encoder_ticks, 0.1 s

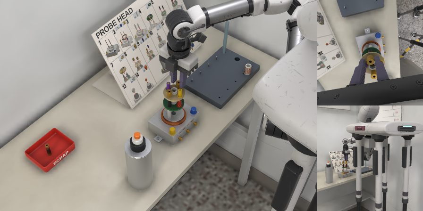R joints 64 110 -81 128 -68 85 147, 604 21 194, 0 0 -100, -99 -11 0, 23. Torso joints 687. Base. Camera -97 766 1258, 48 -45 -76, -70 -72 -1
2781,3302,1129,3499,1272,3012,3723,23,687,0,0,2048

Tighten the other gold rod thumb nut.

2770,3252,1156,3497,1249,3066,3402,23,687,0,0,2048
